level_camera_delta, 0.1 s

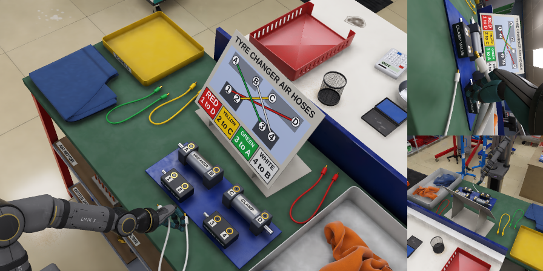R -22 1250 619, 52 84 -18, 53 -14 84, 0, tips 12 40 104, 20 39 105, 2 37 105. Base. Camera 1315, 3 80 61, 100 -4 0

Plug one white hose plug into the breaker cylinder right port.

R491507507507507515500t502512496i497492496m502496497 B500500500
